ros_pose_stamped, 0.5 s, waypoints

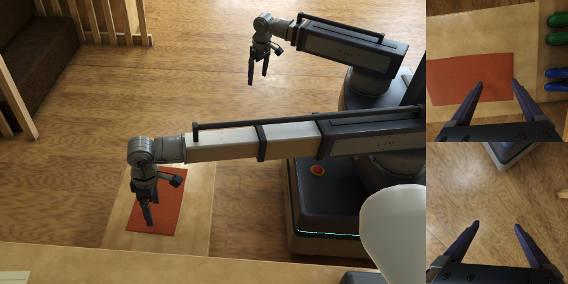R 414 -363 345, 0 0 -100, 64 77 1, 80. L 715 310 345, 0 1 -100, 3 100 1, 65. Camera 508 859 1186, 5 -70 -71, -100 -8 0
right_pose: {position: {x: 0.4137, y: -0.3633, z: 0.3455}, orientation: {x: 0.343, y: 0.939, z: 0.002, w: 0.002}}
right_gripper: {position: 0.0800}
left_pose: {position: {x: 0.7153, y: 0.3099, z: 0.3454}, orientation: {x: -0.013, y: -1.000, z: -0.005, w: 0.002}}
left_gripper: {position: 0.0650}

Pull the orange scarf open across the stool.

right_pose: {position: {x: 0.4134, y: -0.3626, z: 0.3368}, orientation: {x: 0.343, y: 0.939, z: 0.002, w: 0.002}}
left_pose: {position: {x: 0.7151, y: 0.3103, z: 0.3367}, orientation: {x: -0.013, y: -1.000, z: -0.005, w: 0.002}}
